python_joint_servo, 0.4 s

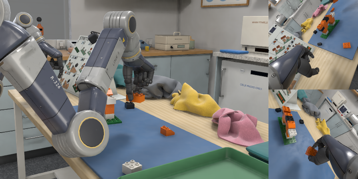R joints 15 39 -36 105 29 -97 3, 496 -65 127, 1 0 -100, 84 54 1, 15, tips 14 26 125, 15 68 126, 6 45 63, -10 42 56, -22 42 51. L joints 70 34 -24 107 57 -114 -43, 378 391 122, 0 0 -100, -86 51 -1, 25, tips 15 -19 124, 15 -75 125, 6 -44 74, -10 -40 66, -21 -39 59. Torso joints 534. Base. Camera 44 -829 338, 50 84 -22, 86 -51 2
right.servo_j([0.270, 0.686, -0.622, 1.833, 0.501, -1.690, 0.047])
right.gripper.move(0.015)
right.move_thumb(0.014, 0.026, 0.125)
right.move_index(0.015, 0.068, 0.126)
right.move_middle(0.006, 0.045, 0.063)
right.move_ring(-0.010, 0.042, 0.056)
right.move_little(-0.022, 0.042, 0.051)
left.servo_j([1.222, 0.599, -0.418, 1.869, 0.996, -1.996, -0.744])
left.gripper.move(0.025)
left.move_thumb(0.015, -0.019, 0.124)
left.move_index(0.015, -0.075, 0.125)
left.move_middle(0.006, -0.044, 0.074)
left.move_ring(-0.010, -0.040, 0.066)
left.move_little(-0.021, -0.039, 0.059)
torso.move(0.534)
base.move(0.000, 0.000, 0.000)

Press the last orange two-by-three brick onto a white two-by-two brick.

right.servo_j([0.083, 0.726, -0.674, 1.836, 0.247, -1.769, 0.425])
right.gripper.move(0.000)
right.move_thumb(0.015, 0.037, 0.123)
right.move_index(0.016, 0.057, 0.124)
right.move_ring(-0.011, 0.042, 0.057)
right.move_little(-0.021, 0.041, 0.051)
left.move_thumb(0.016, -0.019, 0.124)
